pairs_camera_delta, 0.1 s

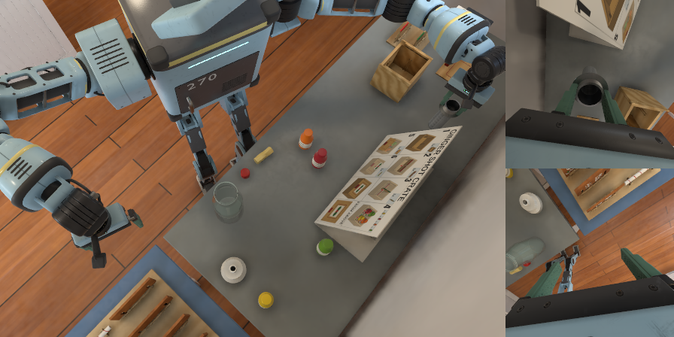R -330 159 916, 0 37 93, -88 44 -17, 110. L 609 -191 1161, 0 36 93, -75 -62 24, 45. Base. Camera 1219, 0 -37 -93

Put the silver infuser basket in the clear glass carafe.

R: position x=+0 y=+0 z=+0 | L: position x=-16 y=-15 z=-21 rotation rx=+0.0 ry=-0.1 rz=+0.0 grip=-10 | base forward=+0 left=+0 turn_left=+0.0
